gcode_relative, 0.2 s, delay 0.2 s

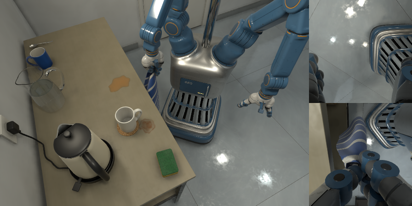R 320 -207 862, -1 1 -100, -71 71 1, 0, tips 0 -3 115, 20 6 119, -21 6 119. L 290 329 722, 0 0 -100, 0 -100 0, 115, tips 0 72 116, 15 -71 117, -15 -71 117. Camera 951 52 1584, -51 -22 -83, -33 94 -4

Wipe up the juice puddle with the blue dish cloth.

T1 M100 (thumb) 0.0 -4.1 4.0
T1 M100 (index) 0.0 4.0 2.0
T1 M100 (middle) 0.0 5.0 2.0
